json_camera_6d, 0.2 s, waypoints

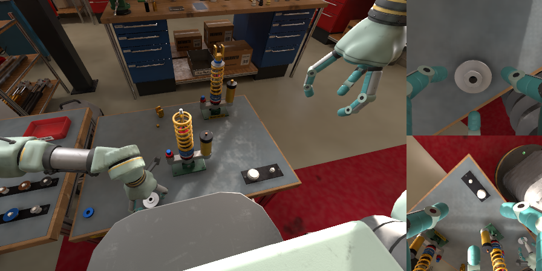R 292 -87 379, 0 64 77, -84 42 -35, 73, tips 0 -44 146, 39 22 146, -38 22 146. L -191 216 587, 0 64 77, 100 -5 4, 76, tips 0 46 147, 40 -23 147, -40 -23 146. Base. Head -13 50. Camera 1365, 0 -64 -77
{"right": {"position": [0.292, -0.087, 0.379], "rotation": [0.548, 0.641, -0.537, -0.837, 0.420, -0.352], "gripper": 0.073, "thumb": [0.000, -0.044, 0.146], "index": [0.039, 0.022, 0.146], "middle": [-0.038, 0.022, 0.146]}, "left": {"position": [-0.191, 0.216, 0.587], "rotation": [-0.063, -0.767, 0.638, 0.998, -0.045, 0.044], "gripper": 0.076, "thumb": [0.000, 0.046, 0.147], "index": [0.040, -0.023, 0.147], "middle": [-0.040, -0.023, 0.146]}, "base": [0.000, 0.000, 0.000], "head": [-0.231, 0.872]}

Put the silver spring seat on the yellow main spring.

{"right": {"position": [0.292, -0.087, 0.379], "rotation": [0.548, 0.641, -0.537, -0.837, 0.420, -0.352], "gripper": 0.073, "thumb": [0.000, -0.045, 0.146], "index": [0.039, 0.022, 0.146], "middle": [-0.038, 0.022, 0.146]}, "left": {"position": [-0.191, 0.221, 0.593], "rotation": [-0.063, -0.767, 0.639, 0.998, -0.048, 0.041], "gripper": 0.076, "thumb": [0.000, 0.046, 0.147], "index": [0.040, -0.023, 0.147], "middle": [-0.040, -0.023, 0.146]}, "base": [0.000, 0.000, 0.000], "head": [-0.231, 0.872]}
